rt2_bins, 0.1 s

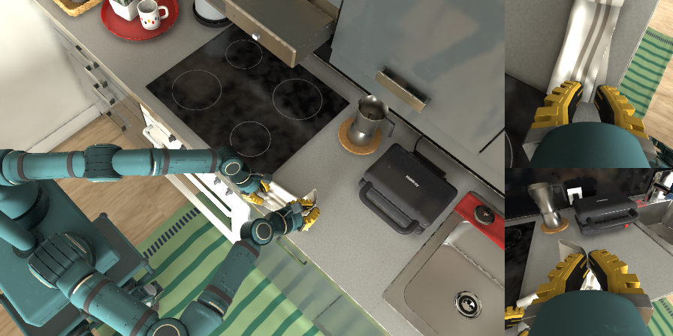R 642 -532 1048, 91 -25 -34, -23 -97 9, 1. L 617 -364 925, 25 -48 -84, -94 -31 -11, 19. Camera 170 -710 2226, 34 30 -89, 71 -71 3

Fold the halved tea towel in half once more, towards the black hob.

0 128 128 128 128 128 128 248 128 128 128 128 128 128 203
